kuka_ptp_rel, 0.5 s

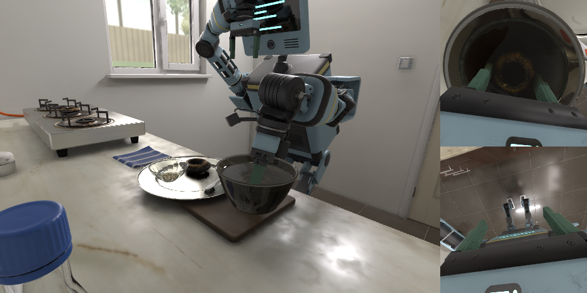R joints 163 13 -74 83 -49 115 -94, 364 -28 363, 0 0 -100, 0 -100 0, 110. L joints 121 22 -56 28 65 -92 -58, 737 354 59, 19 -9 -98, -86 -50 -12, 74. Torso joints 328. Camera 1132 652 299, -66 -69 -29, -73 69 2

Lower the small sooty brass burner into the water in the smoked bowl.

R: PTP_REL {A1 -0.05, A2 -0.07, A3 -0.04, A4 -0.14, A5 -0.07, A6 0.02, A7 -0.09}
L: PTP_REL {A1 -1.73, A2 0.18, A3 0.26, A4 0.38, A5 -0.22, A6 1.40, A7 -0.04}
L: GRIP(64.2)
